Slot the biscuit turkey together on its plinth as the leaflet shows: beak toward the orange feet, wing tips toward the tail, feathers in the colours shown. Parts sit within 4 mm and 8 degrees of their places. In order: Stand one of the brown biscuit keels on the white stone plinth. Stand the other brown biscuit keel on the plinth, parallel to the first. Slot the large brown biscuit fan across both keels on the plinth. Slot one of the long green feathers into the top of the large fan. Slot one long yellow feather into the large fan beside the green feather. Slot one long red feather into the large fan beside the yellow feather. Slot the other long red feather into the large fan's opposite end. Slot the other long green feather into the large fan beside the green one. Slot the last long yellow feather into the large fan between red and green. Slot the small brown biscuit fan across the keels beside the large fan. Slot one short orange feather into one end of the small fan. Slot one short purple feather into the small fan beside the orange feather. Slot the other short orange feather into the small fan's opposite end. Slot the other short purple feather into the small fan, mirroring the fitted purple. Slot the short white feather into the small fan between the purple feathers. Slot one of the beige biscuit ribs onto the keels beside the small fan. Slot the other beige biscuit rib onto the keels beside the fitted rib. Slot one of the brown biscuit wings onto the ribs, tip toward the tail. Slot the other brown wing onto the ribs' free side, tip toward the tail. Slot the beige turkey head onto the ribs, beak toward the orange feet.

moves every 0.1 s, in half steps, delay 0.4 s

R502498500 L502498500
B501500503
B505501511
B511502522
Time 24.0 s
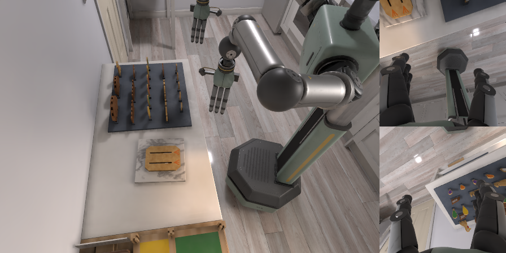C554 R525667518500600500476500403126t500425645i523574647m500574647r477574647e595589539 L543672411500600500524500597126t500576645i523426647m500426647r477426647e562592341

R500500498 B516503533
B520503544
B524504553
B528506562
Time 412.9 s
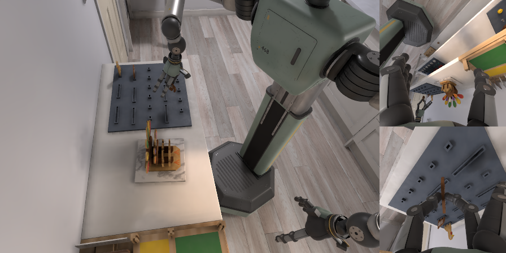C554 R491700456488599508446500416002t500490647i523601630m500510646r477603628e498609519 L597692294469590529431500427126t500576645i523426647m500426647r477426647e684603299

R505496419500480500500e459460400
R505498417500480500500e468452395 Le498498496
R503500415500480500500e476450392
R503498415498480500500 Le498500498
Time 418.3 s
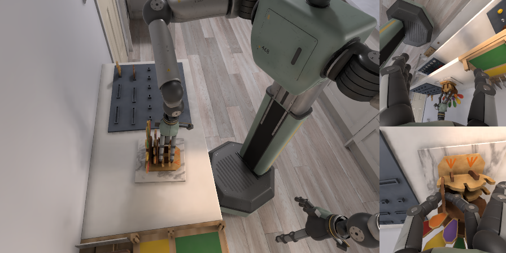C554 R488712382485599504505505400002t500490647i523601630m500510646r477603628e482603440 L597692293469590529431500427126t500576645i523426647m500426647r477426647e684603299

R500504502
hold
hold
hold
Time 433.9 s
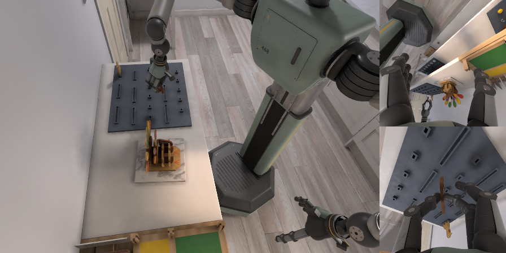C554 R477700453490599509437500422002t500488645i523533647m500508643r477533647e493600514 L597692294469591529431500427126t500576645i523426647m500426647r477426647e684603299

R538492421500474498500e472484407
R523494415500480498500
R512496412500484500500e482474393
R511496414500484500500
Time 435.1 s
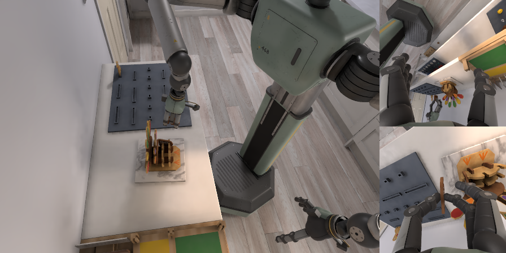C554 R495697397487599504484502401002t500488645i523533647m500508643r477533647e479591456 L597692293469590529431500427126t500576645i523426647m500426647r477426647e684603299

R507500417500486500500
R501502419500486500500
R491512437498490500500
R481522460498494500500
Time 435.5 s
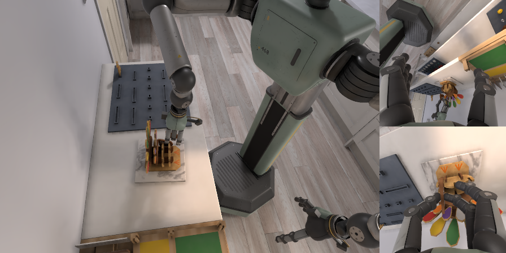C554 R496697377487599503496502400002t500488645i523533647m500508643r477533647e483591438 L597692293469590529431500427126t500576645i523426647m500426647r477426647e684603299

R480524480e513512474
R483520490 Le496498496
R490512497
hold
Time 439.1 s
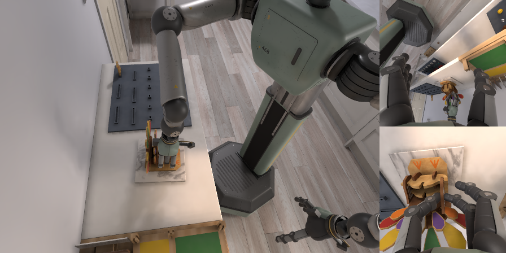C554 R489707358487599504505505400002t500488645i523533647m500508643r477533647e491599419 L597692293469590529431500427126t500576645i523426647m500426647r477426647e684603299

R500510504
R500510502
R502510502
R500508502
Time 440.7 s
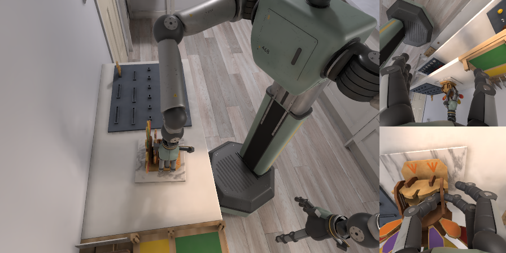C554 R489715358487599504505505400002t500488645i523533647m500508643r477533647e492605417 L597692293469590529431500427126t500576645i523426647m500426647r477426647e684603299

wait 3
Rt500495499m500503499
hold
Rt500496498m500503499
Rt500494500m500503500
Rt500497501m500507502
Rm500507502
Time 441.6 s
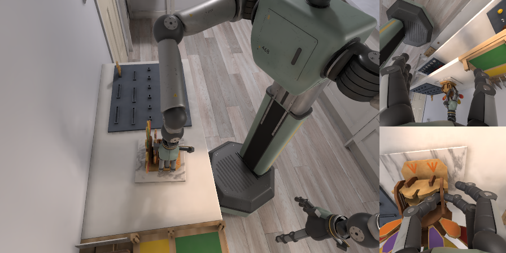C554 R489715358487599504505505400005t500487645i523533647m500509643r477533647e492605417 L597692293469590529431500427126t500576645i523426647m500426647r477426647e684603299

Rm500508502
Rm500507502
hold
hold
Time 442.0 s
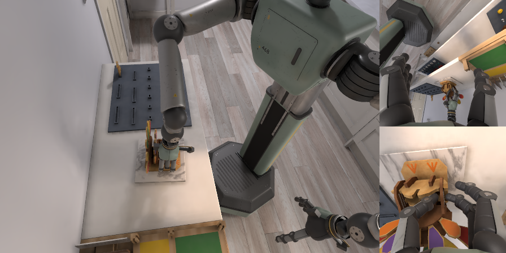C554 R489715358487599504505505400015t500482644i523533647m500515643r477533647e492605417 L597692293469590529431500427126t500576645i523426647m500426647r477426647e684603299

R500494504
R500488504
R500480502e502484496
R500474504m500500501
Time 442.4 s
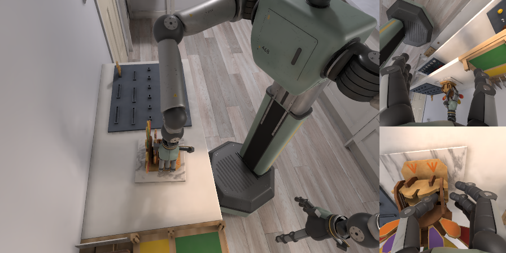C554 R489715358487599504505505400023t500482645i523533647m500522645r477533647e492605417 L597692293469590529431500427126t500576645i523426647m500426647r477426647e684603299

R506468503
R511462509
R519452530
R524444554
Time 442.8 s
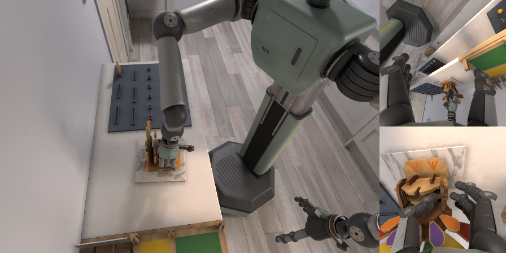C554 R489712358487599504505505400023t500482645i523533647m500522646r477533647e492603418 L597692293469590529431500427126t500576645i523426647m500426647r477426647e684603299

R518456576500504500500
R508474590502508500500e473476561
R503486596502510500500
R501490599502510500500
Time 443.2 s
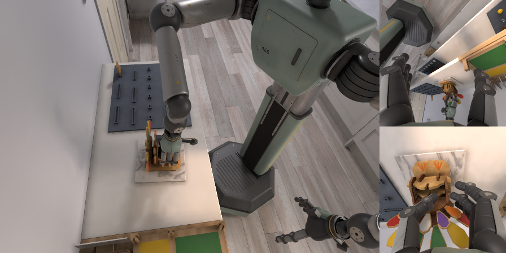C554 R492703362486599504505505400023t500482645i523533647m500523647r477533647e490597421 L597692293469590529431500427126t500576645i523426647m500426647r477426647e685603299

R497492599500510502500
R493494599500512502500e480490579
R487496600500516500500
R481496599502520500500
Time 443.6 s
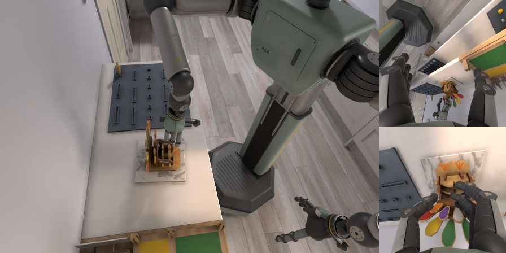C554 R494698381486599505499505400023t500482645i523533647m500523647r477533647e484591435 L597692293469590529431500427126t500576645i523426647m500426647r477426647e685604299

R477498599502522502500
R474500597502524502500e499498585
R473500600500526502500
R472498598500524502500
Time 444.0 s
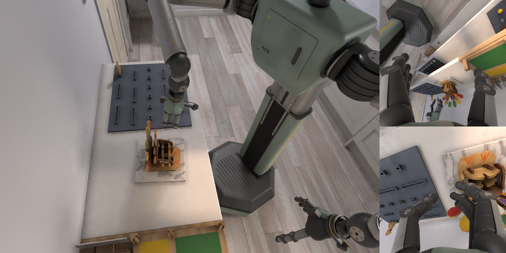C554 R492697402486599506489505401023t500482645i523533647m500523647r477533647e479590454 L597692293469590529431500427126t500576645i523426647m500426647r477426647e684603299

R470498592502526502500
R465500584502526502500e516502575
R454502575500528504500
R445504568500530504500
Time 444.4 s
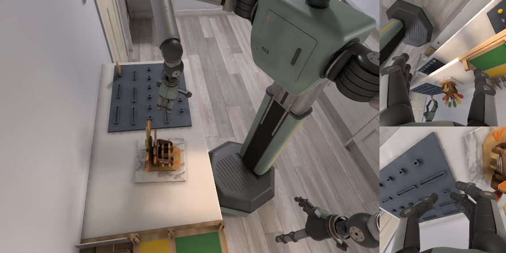C554 R487697423486599509471505404023t500482645i523533647m500522647r477533647e479590475 L597692293469590529431500427126t500576645i523426647m500426647r477426647e684603299

R441504567502532504500
R439502565502530504500
R437502563500530502500e516502534
R437502563500530504500
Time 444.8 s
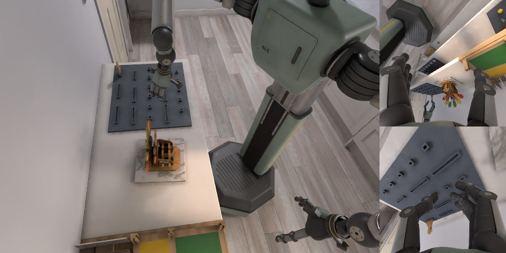C554 R478697440487598513452505412023t500482645i523533647m500522647r477533647e483591493 L597692294469590529431500427126t500576645i523426647m500426647r477426647e684602299

R439504563500530504500
R439504563500530504500
R439500563500530504500
R441500565500530504500
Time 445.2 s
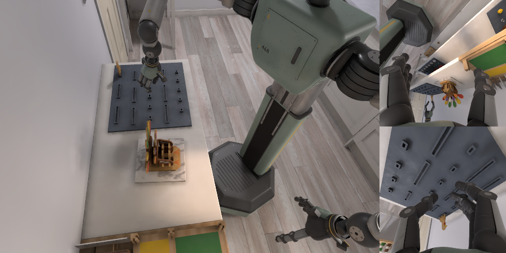C554 R464698455489598517433505426023t500482645i523533647m500522647r477533647e487592504 L597692294469590529431500427126t500576645i523426647m500426647r477426647e684603299

R443502565502532504500e502500504
R442502563502530504500
R440500561500530504500
R441502565500530504500
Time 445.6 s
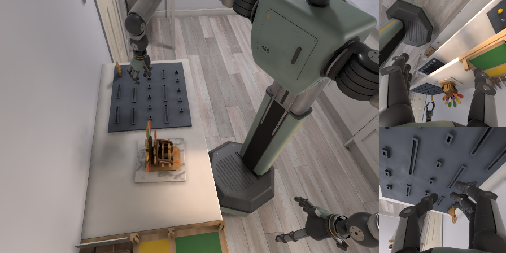C554 R451698468490598519418503443023t500482645i523533647m500522647r477533647e490594509 L597692294469590529431500427126t500576645i523426647m500426647r477426647e684603299

R437504565500524502500
R431506566500520502500e482504468
R427506564500516504500
R428504562500514504500e479524458
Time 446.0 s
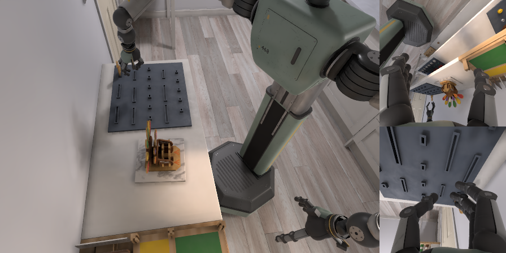C554 R438699482493597522407502464023t500482645i523533647m500522647r477533647e491595510 L597692294469590529431500427126t500576645i523426647m500426647r477426647e684603299

R440506557502514502500
R453504547502512502500
R464500536500508502500
R475500527500506502500
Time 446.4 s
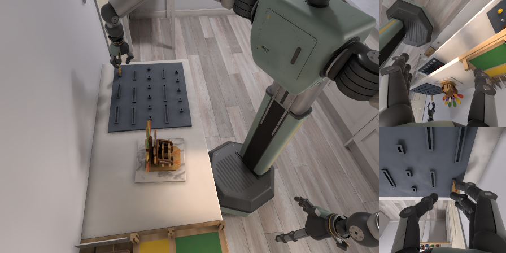C554 R422701497495597523402500478023t500482645i523533647m500522647r477533647e488596504 L596692294469591529431500427126t500576645i523426647m500426647r477426647e684603299

R487498513
R498498504
R502498502500500502500
hold
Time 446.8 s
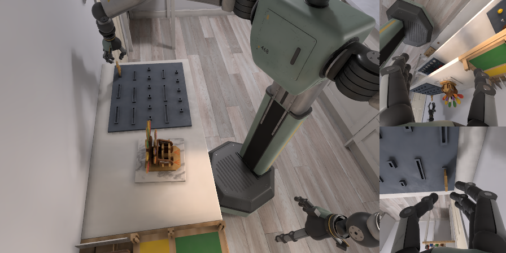C554 R412702506497597523401501486023t500482645i523533647m500522647r477533647e483602494 L596692294469591529431500427126t500576645i523426647m500426647r477426647e684603299

hold
hold
hold
R504498500
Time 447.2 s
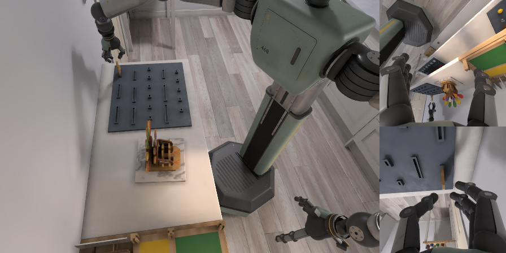C554 R411702507497597524401500487023t500482645i523533647m500522647r477533647e482604492 L597692294469591529431500427126t500576645i523426647m500426647r477426647e684603299

R506498499
hold
hold
hold
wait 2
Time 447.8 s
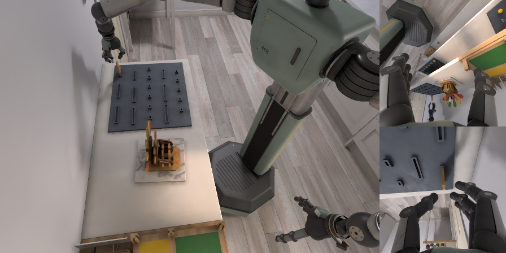C554 R412702507497597524401500487023t500482645i523533647m500522647r477533647e483604493 L597692294469591529431500427126t500576645i523426647m500426647r477426647e684603299

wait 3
R502506502
R500516502
R498524502
R498530502
R500534502502500500500
R502534502
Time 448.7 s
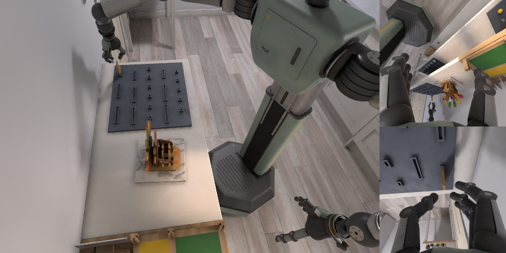C554 R412703507497597524401500487023t500482645i523533647m500522647r477533647e483604493 L597692294469591529431500427126t500576645i523426647m500426647r477426647e684603299

R502528500500500500500
R502522500
R502518500
R502510502
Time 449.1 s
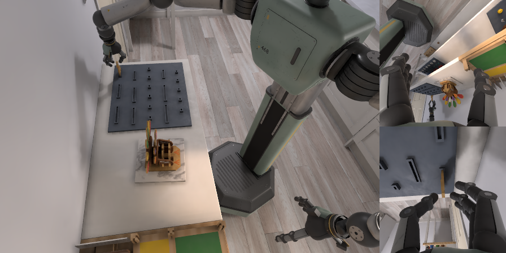C554 R411710507497597525401500487023t500482645i523533647m500522647r477533647e482610488 L596692294469591529431500427126t500576645i523426647m500426647r477426647e684603299

R502504502
hold
hold
hold
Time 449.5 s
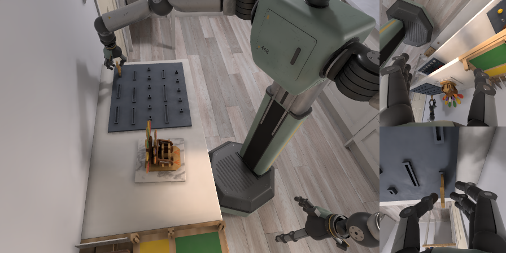C554 R411715507497597524401500487023t500482645i523533647m500522647r477533647e481615484 L597692294469591529431500427126t500576645i523426647m500426647r477426647e684603299

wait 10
Rt500505501m500497501
Rm500492498
Rt500506501
Rt500506500m500492498
Rm500492497
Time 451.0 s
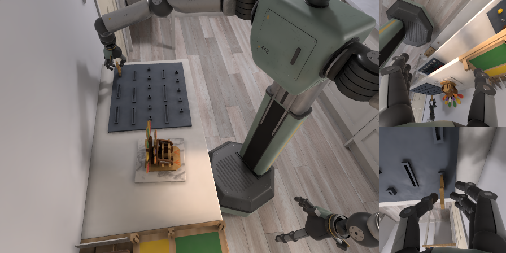C554 R411716507497597524401500487023t500482645i523533647m500522647r477533647e481616484 L597692294469591529431500427126t500576645i523426647m500426647r477426647e684603299

Rt500503499m500493497
Rm500493497
Rt500502499m500493497
Rt500503499m500493497
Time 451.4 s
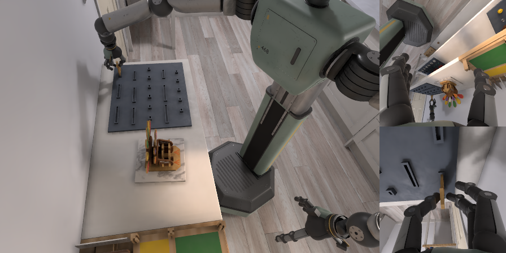C554 R411716507497597524401500487008t500488646i523533647m500514645r477533647e481616484 L597692294469591529431500427126t500576645i523426647m500426647r477426647e684603299

Rt500504498
Rt500505497
Rt500506497
Rt500507497
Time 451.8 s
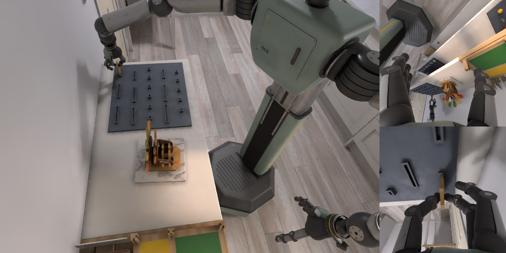C554 R411716507497597524401500487003t500489645i523533647m500509643r477533647e481616484 L597692294469591529431500427126t500576645i523426647m500426647r477426647e684603299

hold
hold
hold
hold
R504494502
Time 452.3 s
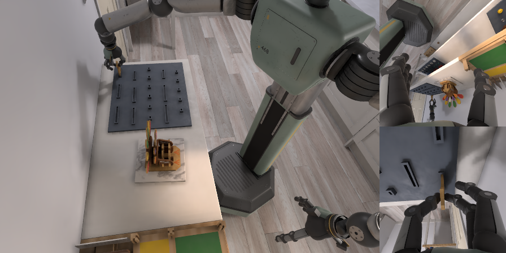C554 R411716507497597524401500487002t500490645i523533647m500509643r477533647e481616484 L597692294469591529431500427126t500576645i523426647m500426647r477426647e684603299

R504490502
R504484500
R504478500
R508476499
R512472497
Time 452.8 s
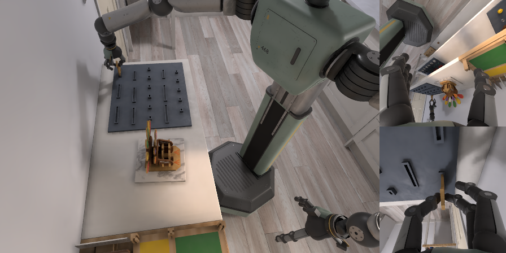C554 R411715507497597524401500487002t500490645i523533647m500510643r477533647e481615484 L597692294469591529431500427126t500576645i523426647m500426647r477426647e684603299

R521472488500498500500
R529472475500492500500
R546466463500486500500
R557458455500484500500
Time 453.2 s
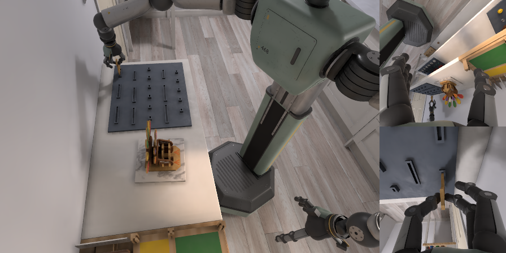C554 R411711507497597524401500487002t500490645i523533647m500510643r477533647e482611487 L596692294469591529431500427126t500576645i523426647m500426647r477426647e684603299

R565454451500482500500
R567456448500482498500
R568460444500480498500
R568470440500476498500e517484526
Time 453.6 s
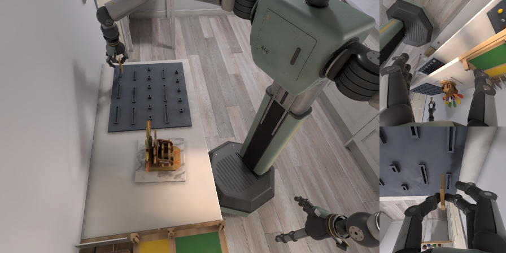C554 R419704500495597524402500480002t500490645i523533647m500510643r477533647e485603499 L596692294469591529431500427126t500576645i523426647m500426647r477426647e684603299

R570480438500474500500
R570488438500472500500
R572490442500472498500
R570488440500472498500
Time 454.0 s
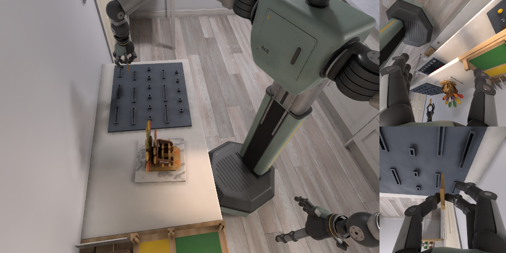C554 R433695489491597523406500466002t500490645i523533647m500510643r477533647e491598511 L597692294469591529431500427126t500576645i523426647m500426647r477426647e684603299

R570488440500472498500e498492496
R572488440500472498500
R572488438500470500500
R571490436500470500500e483482472
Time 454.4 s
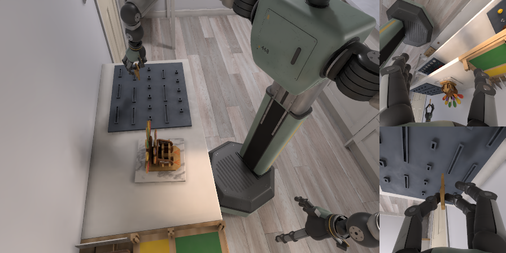C554 R447692475486597521415500447002t500490645i523533647m500510643r477533647e494596515 L597692294469591529431500427126t500576645i523426647m500426647r477426647e684603299

R572492438500472498500e478472460
R570490440500472498500
R572492440500472498500e474474447
R572492442500472500500e475468434
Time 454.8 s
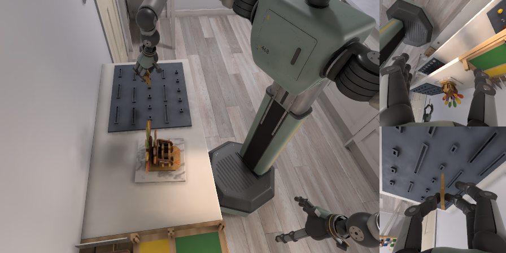C554 R462690461481597518429500429002t500490645i523533647m500510643r477533647e493595514 L597692294469591529431500427126t500576645i523426647m500426647r477426647e684603299

R572490442500470500500
R570492444500470500500e477470422
R557492435498474498500e480458406
R540492427500476498500
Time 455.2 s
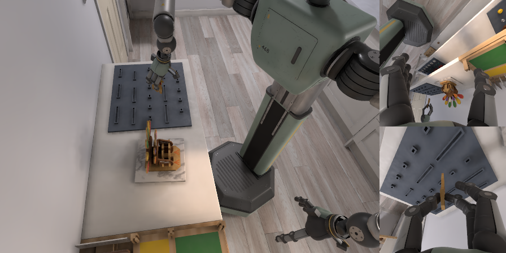C554 R477688447479597514446500416002t500490644i523533647m500510643r477533647e488590504 L597692294469591529431500427126t500576645i523426647m500426647r477426647e684602299

R527496417500478498500
R518500411500478500500
R514500410498480500500
R514502408498480500500e504496409
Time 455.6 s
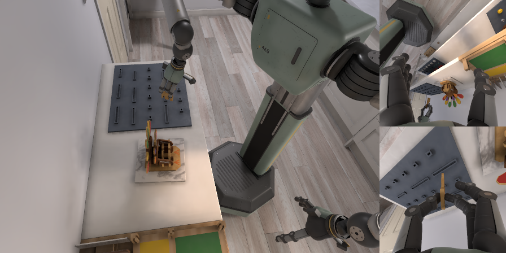C554 R490687433476597509465500406001t500490644i523533647m500510643r477533647e483582486 L597692294469590529431500427126t500576645i523426647m500426647r477426647e684603299

R514502408500480500500
R512498408500478500500
R512496410498478500500
R512498412498480500500e518500428
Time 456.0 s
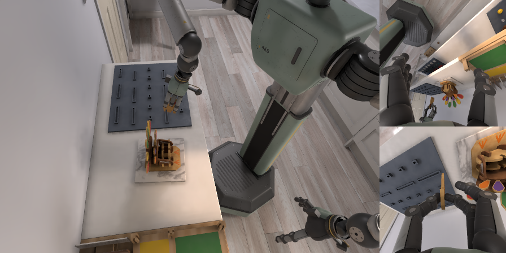C554 R494687413475597505480500402001t500490644i523533647m500510643r477533647e480580465 L597692293469591529431500427126t500576645i523426647m500426647r477426647e684603299

R509502413500482500500
R503506415500484500500
R494514428498490500500
R486518445
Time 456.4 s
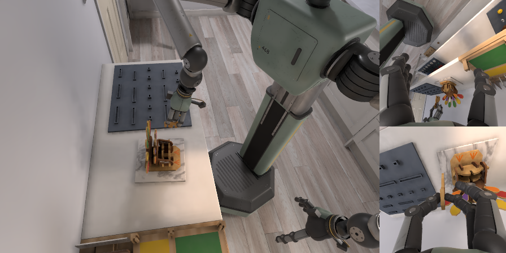C554 R496687392474597502496501400001t500490644i523533647m500510643r477533647e482580447 L597692293469590529431500427126t500576645i523426647m500426647r477426647e684603299

R486516463
R489510477
R495506489
hold
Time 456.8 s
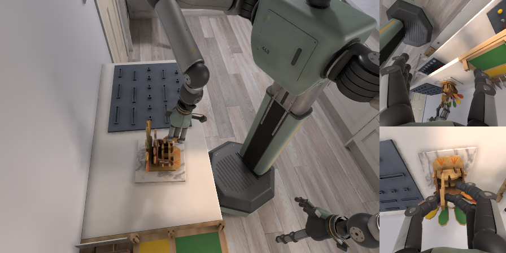C554 R496689375474597500505501400001t500491644i523533647m500510643r477533647e486582432 L597692293469590529431500427126t500576645i523426647m500426647r477426647e684603299

hold
hold
hold
hold
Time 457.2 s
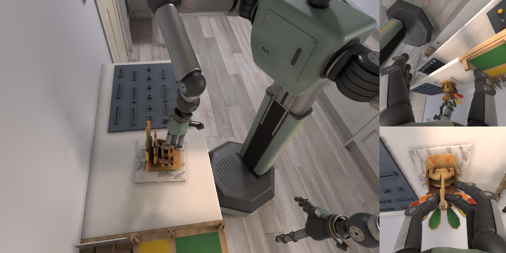C554 R494692369474597499505501400001t500491644i523533647m500510643r477533647e488585428 L597692293469590529431500427126t500576645i523426647m500426647r477426647e684603299

R498498504
hold
hold
R500498504
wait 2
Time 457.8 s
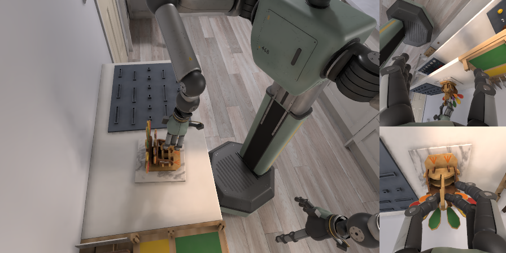C554 R494692370474597499505500400001t500491644i523533647m500510643r477533647e488585428 L597692293469590529431500427126t500576645i523426647m500426647r477426647e685603299

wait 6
R496500504502500500500
R494502505504500502500
R494502505
R496504504502500500500
R497504506
R499504506
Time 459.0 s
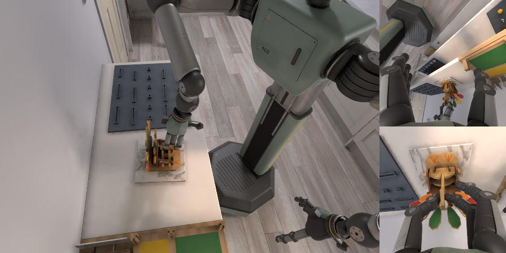C554 R493692370474597500505502400001t500491644i523533647m500510643r477533647e488585428 L597692293469590529431500427126t500576645i523426647m500426647r477426647e684603299

R500504504
R500504504
R500504502
R500506502e503500494
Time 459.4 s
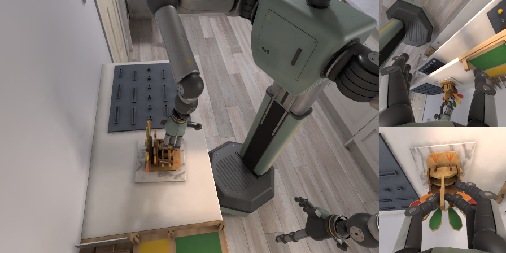C554 R492693371474597502505503400001t500491644i523533647m500510643r477533647e488586428 L597692293469590529431500427126t500576645i523426647m500426647r477426647e684603299

R500508502
R500508502
R500508502
R500508502
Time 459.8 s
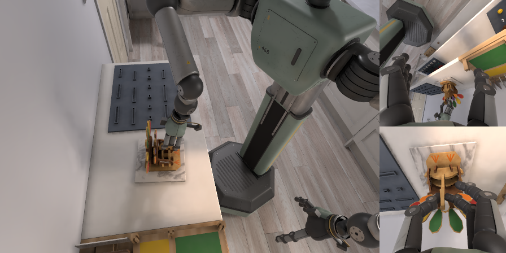C554 R492694371474597501505503400001t500491644i523533647m500510643r477533647e488587428 L597692293469590529431500427126t500576645i523426647m500426647r477426647e685603299

R502510504
R502510504
R502510502
R502508502
